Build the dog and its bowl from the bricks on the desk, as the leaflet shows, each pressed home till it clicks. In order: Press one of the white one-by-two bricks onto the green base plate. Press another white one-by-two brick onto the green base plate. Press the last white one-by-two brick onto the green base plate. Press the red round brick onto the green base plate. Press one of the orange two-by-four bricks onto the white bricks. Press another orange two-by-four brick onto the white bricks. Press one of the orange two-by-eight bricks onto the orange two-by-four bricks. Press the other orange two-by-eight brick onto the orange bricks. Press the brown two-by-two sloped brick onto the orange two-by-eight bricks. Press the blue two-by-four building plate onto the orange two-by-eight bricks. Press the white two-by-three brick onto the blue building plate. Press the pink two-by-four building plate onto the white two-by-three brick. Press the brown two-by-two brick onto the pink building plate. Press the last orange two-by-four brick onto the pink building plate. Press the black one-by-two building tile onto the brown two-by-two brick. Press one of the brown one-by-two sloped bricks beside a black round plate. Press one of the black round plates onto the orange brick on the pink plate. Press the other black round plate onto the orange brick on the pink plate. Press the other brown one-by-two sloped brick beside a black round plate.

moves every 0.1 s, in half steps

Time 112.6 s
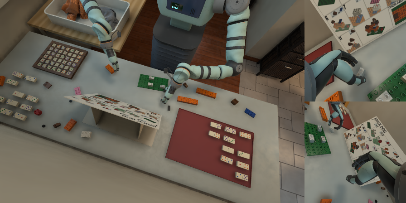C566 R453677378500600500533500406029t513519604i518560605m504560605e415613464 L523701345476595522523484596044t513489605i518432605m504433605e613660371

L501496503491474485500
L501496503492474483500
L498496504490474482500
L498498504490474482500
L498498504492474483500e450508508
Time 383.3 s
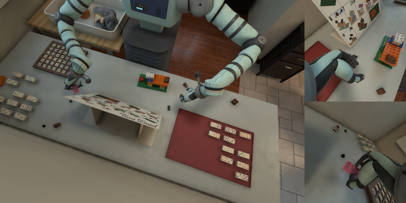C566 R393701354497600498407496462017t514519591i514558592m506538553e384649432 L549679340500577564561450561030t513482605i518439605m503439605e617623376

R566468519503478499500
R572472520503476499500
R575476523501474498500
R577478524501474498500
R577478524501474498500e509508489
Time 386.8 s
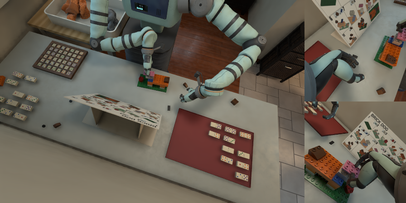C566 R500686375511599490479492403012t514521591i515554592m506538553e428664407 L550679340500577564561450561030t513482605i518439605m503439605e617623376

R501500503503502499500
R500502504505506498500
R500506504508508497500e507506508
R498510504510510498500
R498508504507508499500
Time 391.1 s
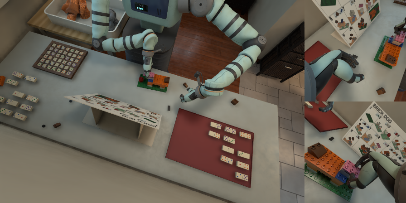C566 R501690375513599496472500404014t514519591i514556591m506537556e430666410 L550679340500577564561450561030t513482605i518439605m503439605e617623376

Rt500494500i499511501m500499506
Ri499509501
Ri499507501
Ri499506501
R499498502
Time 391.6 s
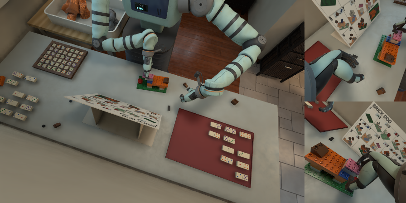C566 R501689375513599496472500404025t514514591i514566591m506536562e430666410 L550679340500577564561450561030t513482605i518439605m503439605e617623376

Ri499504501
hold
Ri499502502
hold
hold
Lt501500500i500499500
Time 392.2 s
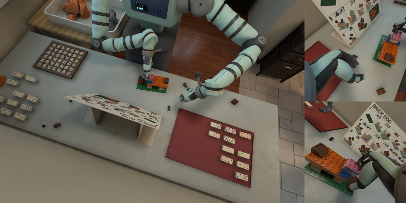C566 R501689375513599496472500404025t514513591i513566591m506536562e430666410 L550679340500577564561450561030t513482605i518439605m503439605e617623376

Ri499501502 Lt515493500i501488500m500495501
Lt536476492i502468496m500483503
Lt542459479i503454486m500453496
Ri499501501 Lt527449466i503457479m500443483
Lt501451463i502473481m500455479
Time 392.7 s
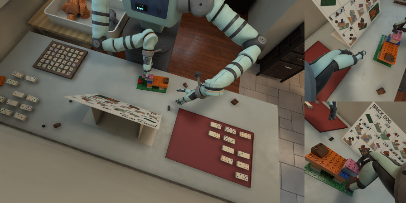C566 R501689375513599496472500404025t514513591i513566592m506536562e430666410 L550679340500577564561450561036t560437580i521389591m503387599e617623376

Lt488467474i501487489
Lt497488489
Ri500500501 Lt497499501i501503503m500507506
Lt496507510i502511510m500549518
Lt487512514i502521515m501585496
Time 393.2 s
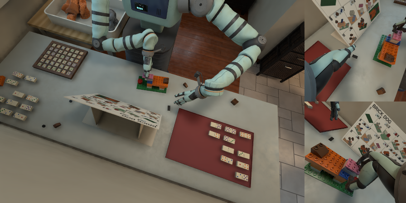C566 R501689375513599496472500404025t514513591i513566592m506536562e430666410 L550679340500577564561450561018t550417567i523386588m503389600e617623376

Lt480516513i502517512m501578460
Ri499500501 Lt482512507i501511507m502542449
Lt489506502i500507504
Lt496503500i500506503
Lt498502501m500500496
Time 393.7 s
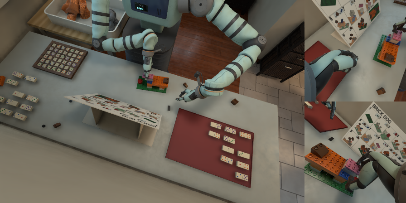C566 R501689375513599496472500404025t514513591i513565592m506536562e430666410 L550679340500577564561450561000t528433579i524406602m505467555e617623376

Ri500499501 Lt499502501
L495496506497504501500
Ri500499500 L491496511494508504500t500501500
L486498516490512508500
L480498519486518511500
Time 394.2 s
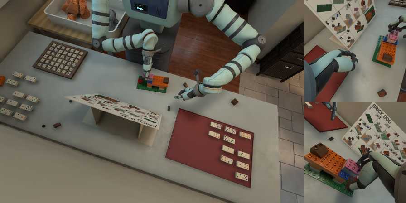C566 R501689375513599496472500404024t514514591i513564591m506536562e430666410 L547679342501581559568456559000t528434580i525407602m505466553e618623377

L476498524484522510500
L475498526483522512500
Ri499501501 L477496527483522514500
L477498527483524512500
L475498526483524512500
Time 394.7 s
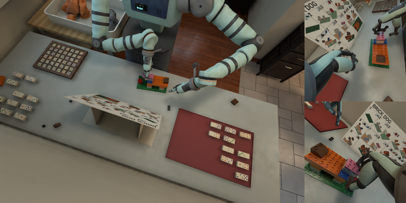C566 R501689375513599496472500404024t514514591i513565591m506536562e430666410 L541679348503589545584474547000t528434580i525407602m505466553e619627381

L475498526483524512500
L477498527483522512500
L477498527483522514500
L477498527483524514500
L477500527483524512500
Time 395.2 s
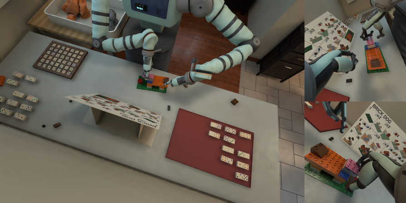C566 R501689375513599496472500404024t513514591i513564591m506536562e430666410 L535680354500595531594490532000t528434580i525407602m505466553e619632385

L475498526483522512500
L477498527483522512500e494530517
L477498527483524512500
L477498527483524512500
L478500525483522512500
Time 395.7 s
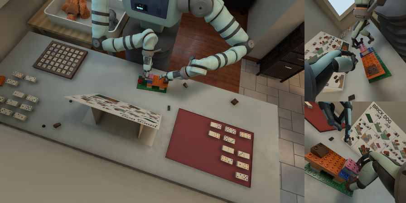C566 R501689375513599496472500404024t514514591i513565591m506536562e430666410 L528680361493599514599506509000t528434580i525407602m505466553e618639389

L478500525483522514500
L477500527483524514500
L475502526486522511500
L471510520490518508500
Ri499501501 L469518515490512507500
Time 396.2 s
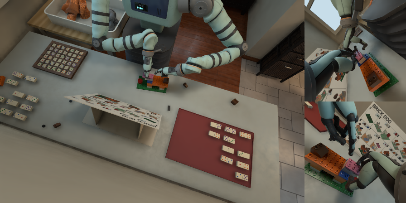C566 R501689375513599496472500404024t514514591i513564591m506536562e430666410 L521683366484599503598517488000t528434580i525407602m505466553e616646392

L473518510
L480512506
hold
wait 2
L499498502
hold
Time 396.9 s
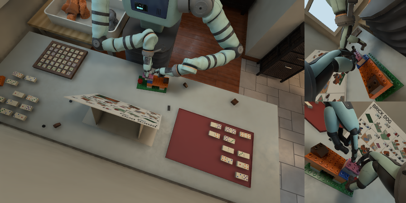C566 R501689375513599496472500404024t514514591i513565591m506536562e430666410 L518685367483598502598517487000t528434580i525407602m505466553e612651392

Ri499502501 L500498500
hold
hold
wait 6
L497498503
Ri499502500 L492500503
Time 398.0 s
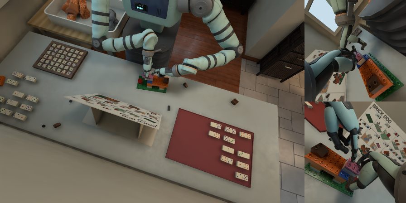C566 R501689375513599496472500404024t514514591i513565591m506536562e430666410 L518685367483598502598517487000t528434580i525407602m505466553e612651392

L489502504
L489504504
L492504503
L495502502
L497502501
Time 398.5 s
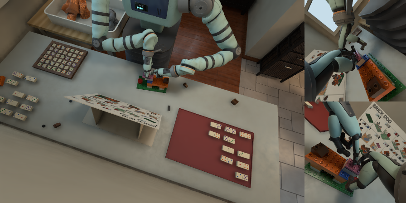C566 R501689375513599496472500404024t514514591i513565591m506536562e430666410 L516687367483598502598517487000t528434580i525407602m505466553e611653392

Ri499501501 L499502502
L499502502
L499502502
hold
L498500504e496508505
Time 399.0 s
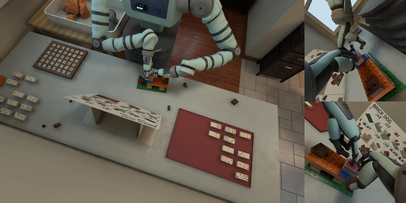C566 R501689375513599496472500404024t514514591i513565591m506536562e430666410 L516688367483598502598517487000t528434580i525407602m505466553e610653392

L498502504i500499499
Ri499502502 L499502502
L499502502i500501500
L499502502i499503501
L499504502
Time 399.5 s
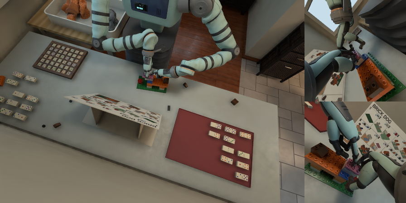C566 R501689375513599496472500404024t514514591i513565592m506536562e430666410 L516689367482598502597518487000t528434580i525405601m505466553e610654393

L497504501
L497504501
R499498502 L499498502i499504502
L499496502499500497500i499505502
Ri500501500 Li499506502
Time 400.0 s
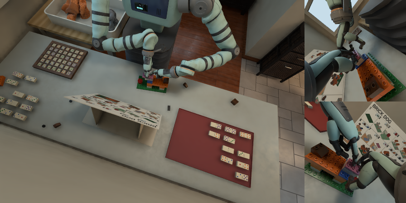C566 R501689375513599496472500404024t514514591i513565592m506536562e431666410 L516689367482598502597519487000t528434580i524406601m505466553e610654393

hold
Li499505502
Li499505502
hold
Li499506502
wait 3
L500502500i499506502
Ri499501500 L500506500
L499508502i499507502
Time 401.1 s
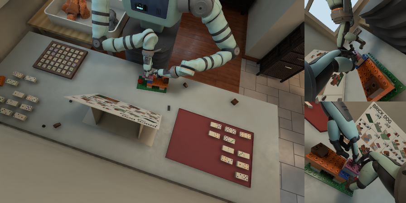C566 R501689376513599496472500404024t514514591i513565591m506536562e431666410 L516689367481598503597519487000t528434580i525407601m505466553e610654394

L499508502i499507503
L500508500
L500508500i499508503
Li498508503
Ri500500501 L497508501i498509503
hold
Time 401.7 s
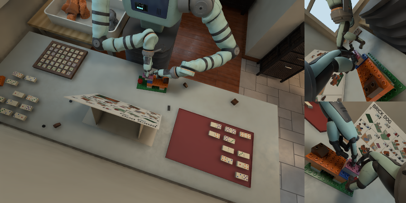C566 R501689376513599496472500404025t514514591i513565592m506536562e430666410 L516689367480598503597520487000t528434580i525406602m505466553e610655394

Ri500499500 Li498509503
R497498501
hold
R499500502 L499510502
hold
R499500502
hold
R497502501
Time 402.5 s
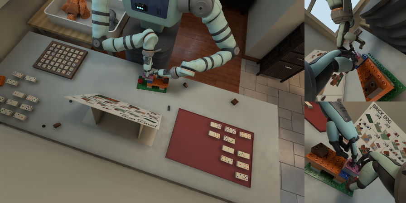C566 R501689375513599496472500404024t514514591i513564591m506536562e430666410 L516689367479598503597521487000t528434580i524406601m505466553e610655394

L497512501i498510503
R497502501
R497502501
Ri499501501 Li498511503
Li498512503
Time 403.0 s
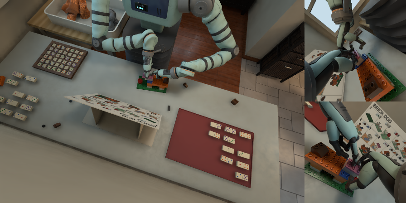C566 R501690375512599496472499404024t514514591i513564591m506536562e430666410 L516690367479598503597521487000t528434580i524406601m505466553e610655394

R499502502 L500510500
Li498513503
R499504502 L500510500i498512504
L500512500
Li498513504
Ri499501502
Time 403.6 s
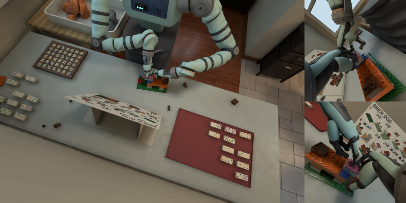C566 R501690375512599495472499404024t514514591i513564591m506536562e430666410 L516690367479598503597521487000t528434580i524406601m505466553e610655395

hold
Li498514504
hold
R497500501 Li499515504
Ri499502502
R497498501 Li498515505
R498496499
R498494499 Li498516505
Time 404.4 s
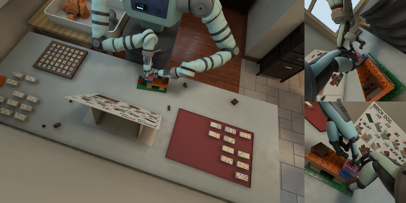C566 R501690375512599496472500404024t514514591i513564592m506536562e430666410 L516690367479598503597521487000t528434580i524406601m505466553e610655395

R496490498 Li498517505
R496486498
R496480500i500499499
R494472504 L501512503
R494474504e507504503
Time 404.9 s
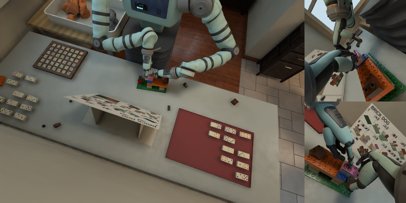C566 R500686375513599496472500404025t514513591i513565592m506536562e431667411 L515690367479598503597521487000t528434580i524406602m505466553e610655395

R497486503i500499499
hold
Li498517504
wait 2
L499508502i498518504
L502506501i498519504
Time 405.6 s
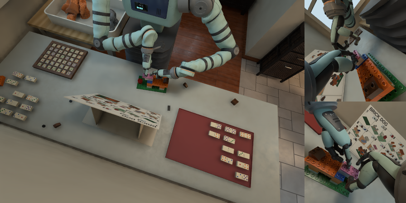C566 R499684375513599496472500404024t514513591i513564591m506536562e432667411 L515690367479598503597521487000t528434580i524407602m505466553e610655395

L502502501
L502498501
L504494500
L506488501i498514502
L504476500i499509501
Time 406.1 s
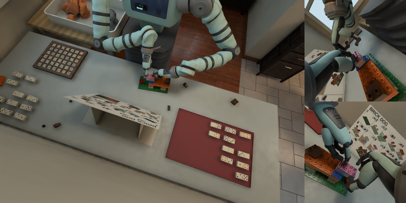C566 R499684375513599496472500404024t514513591i513564591m506536562e432668411 L516688367482598502597519487000t528434580i522423605m505466553e611654393

L502476501
L501486503i501491499
Li502487498
Li502487497
L499498502i501490498
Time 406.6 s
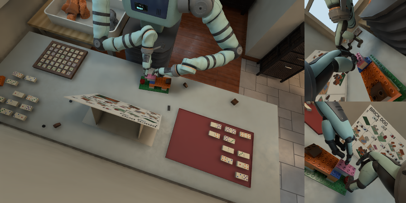C566 R499684375513599496472500404024t514513591i513564591m506536562e432668411 L517685367482598502598518487000t528435580i524415604m505466553e612652392

hold
Li500496499
hold
hold
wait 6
R495486502 L504486502
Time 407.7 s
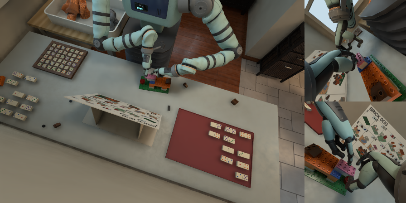C566 R499684375513599496472500404024t514513591i513564591m506536562e432668411 L517685367482598502598518487000t528435580i524408602m505466553e612652392

R486472502 L512474499
R464466501498502499500 L532466493499496497500
R441466499499504497500e465504519 L554462487496492494500e540452514
R418472496499506497500 L572470482495488491500
R404482494497508497500e414482516 L584480475496484489500
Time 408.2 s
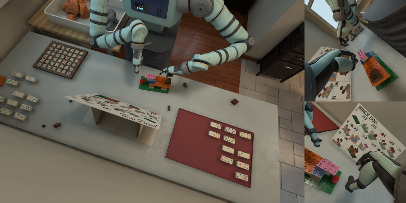C566 R484676374515599495469500405024t514513591i513564591m506536562e424669416 L531677363487599498599513493000t528434580i524408602m505466553e620640395

R400486492497508497500 L589484475497482488500
R400488492499508497500e399464524 L589486475495484487500e536440547
R402490493500510496500 L589486473494484489500
R403488491498510495500 L591488474494482489500
R403490491497508497500 L591494478494482489500e518472552
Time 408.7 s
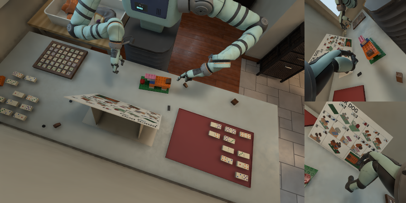C566 R457673371519598492461500408024t514513591i513564591m506536562e397659424 L556674355497600493600503509000t528435580i524408602m505466553e630625408

R401492490499508497500 L592500481494482489500
R401494490499510497500e428446562 L593512485495482491500
R399498489498510499500 L592524487495482496500
R399500489498510499500 L595528490497482497500
R404500489497510497500 L594530492495482496500
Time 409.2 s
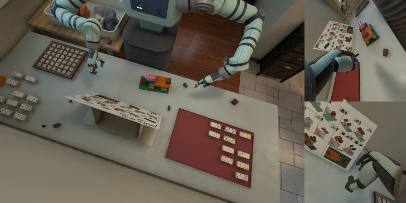C566 R430673368520597489453500412024t514513591i513564591m506536562e379645442 L581679350503599489597500525000t528435580i524408602m505466553e632625423

R405500487497508497500 L594530492495480496500
R404500485496508498500 L594528492495480496500
R401500486496510498500 L594528492495482496500
R403502486499510497500 L595528490497482497500
R403500486499510497500 L595528490497480497500
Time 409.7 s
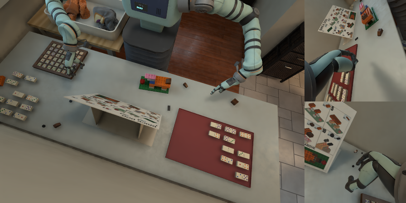C566 R403674364522596486446500416024t514513591i513564591m506536562e372633455 L607687347507599487591500542000t528435580i524408602m505466553e630630431

R401500486496510498500 L594530492495480496500
R403500486496510498500 L594530492495482498500
R403500486496510498500 L594528492495482498500
R403500486498510499500 L589526492495482496500
R404498485498510499500 L580524493497482497500
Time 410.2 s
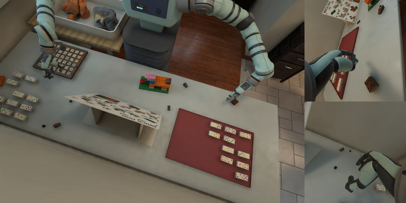C566 R379675360523596482440500420024t514513591i513564591m506536562e370627459 L629694344510598484584500555000t528435580i524408602m505466553e628636430

R409498487498510499500 L559518496497486497500
R417498489496508498500 L536510499
R439500494498506499500 L517504501499496497500
R464500497500504500500
R485498500
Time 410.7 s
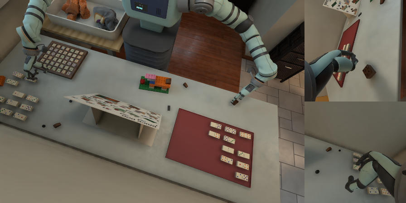C566 R360675357524595480435500424024t514513591i513564591m506536562e370626457 L638697343513598483579500561000t528435580i524408602m505466553e627638427

hold
R499498502
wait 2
Rt500499503i500503505m499500504
Rt501493509i500511511m499502517
Rt500484512i502519512m498519535
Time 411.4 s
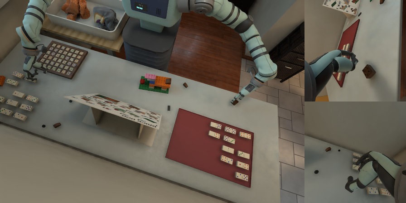C566 R359675357523595480435500424028t514511595i513569597m505536568e370626457 L638697343513598483579500561000t528435580i524408602m505466553e627638427

Rt500479509i504520507m498547537
Rt501484504i505512502m499545524
Rt499492500m500532508
Rt499497499m500516500
Rm500508499
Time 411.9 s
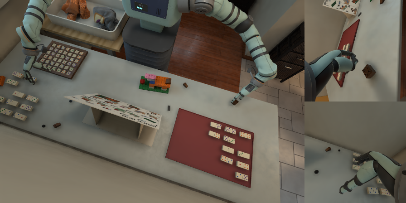C566 R359675357523595480435500424081t514491604i518589604m503586606e370626457 L638697343513598483579500561000t528435580i524408602m505466553e627638427

hold
Lt500501501
Lt499510511i499501501m500501508
Lt495534524i496502501m499495529
Lt491557524i495503502m499473546
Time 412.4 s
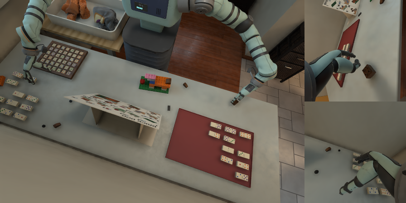C566 R359675357523595480435500424081t513490603i518589604m503590605e370626457 L638697343513598483579500561003t526453597i522409603m504467573e627638427

Lt489558514i495502501m499445541
Lt489547501i497502501m499449522
Lm499470505
Lm500488499
hold
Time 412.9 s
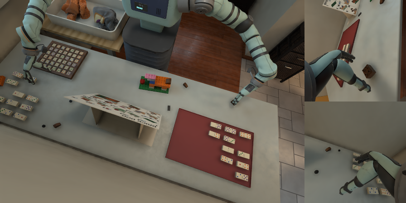C566 R359675357523595480435500424081t513490603i518589604m503590605e370626457 L638697343513598483579500561081t513509604i518411604m503413605e627638427

hold
Lm500499500
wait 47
L500498500t500492501i500507501m500504500
L500502500t500486501i500513501m500509500
L499504502t500484501i500515501m500513500
L501506503t500487500i500512500m500512500
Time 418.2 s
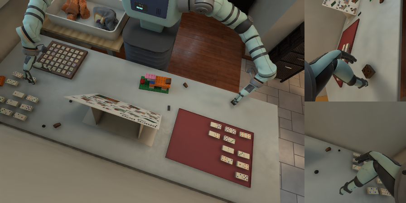C566 R359675357523595480435500424081t513490603i518589604m503590605e370626457 L638699343513598483579500561060t513496604i518425605m504421605e627639427

L501506503t500494500i500505500m500512500
L499506502t500496500i500504500m500505500
L497512501m500505500
L498518499t500495500m500499500
L500520500t500499500m500502500
